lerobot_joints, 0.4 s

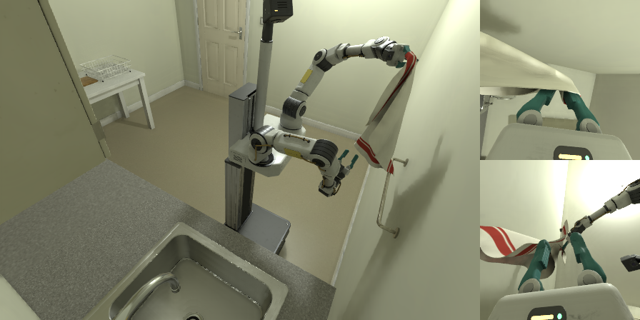R joints 11 70 26 109 -77 -115 -5, 417 36 1131, 20 61 76, -95 31 0, 32. L joints 78 38 120 87 22 28 -142, 469 16 1577, 53 -85 7, -4 6 100, 2. Torso joints 754. Camera 415 -995 1837, -38 66 -65, 85 52 3
{"right_j1.pos": 10.6, "right_j2.pos": 70.1, "right_j3.pos": 26.4, "right_j4.pos": 108.8, "right_j5.pos": -76.7, "right_j6.pos": -115.2, "right_j7.pos": -4.6, "right_grip.pos": 44, "left_j1.pos": 78.3, "left_j2.pos": 38.3, "left_j3.pos": 120.5, "left_j4.pos": 87.0, "left_j5.pos": 22.1, "left_j6.pos": 28.1, "left_j7.pos": -141.8, "left_grip.pos": 2, "t1.pos": 754.2}

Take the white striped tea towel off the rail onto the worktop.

{"right_j1.pos": 13.8, "right_j2.pos": 74.8, "right_j3.pos": 31.4, "right_j4.pos": 103.4, "right_j5.pos": -85.3, "right_j6.pos": -112.9, "right_j7.pos": 2.9, "right_grip.pos": 63, "left_j1.pos": 78.3, "left_j2.pos": 38.4, "left_j3.pos": 120.4, "left_j4.pos": 87.1, "left_j5.pos": 22.1, "left_j6.pos": 28.0, "left_j7.pos": -141.9, "left_grip.pos": 0, "t1.pos": 754.7}
